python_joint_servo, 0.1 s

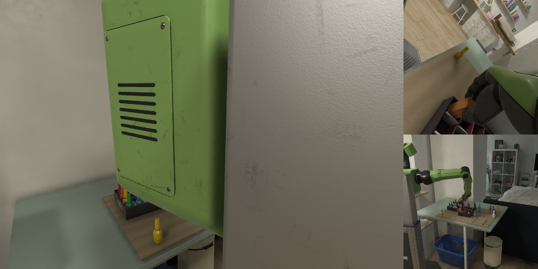R joints -56 108 98 29 33, 384 -385 926, 26 -3 -97, 16 99 1, 20, tips 15 29 125, 24 65 125, 6 64 125, -10 43 56. Torso joints 777. Base. Camera -127 218 1310, 59 -78 -22, -80 -60 0
arm.servo_j([-0.970, 1.881, 1.706, 0.509, 0.570])
arm.gripper.move(0.020)
arm.move_thumb(0.015, 0.029, 0.125)
arm.move_index(0.024, 0.065, 0.125)
arm.move_middle(0.006, 0.064, 0.125)
arm.move_ring(-0.010, 0.043, 0.056)
torso.move(0.777)
base.move(0.000, 0.000, 0.000)

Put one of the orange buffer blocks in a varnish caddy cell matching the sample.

arm.servo_j([-0.970, 1.880, 1.705, 0.511, 0.570])
arm.gripper.move(0.006)
arm.move_thumb(0.016, 0.034, 0.124)
arm.move_index(0.024, 0.063, 0.125)
arm.move_middle(0.006, 0.060, 0.124)
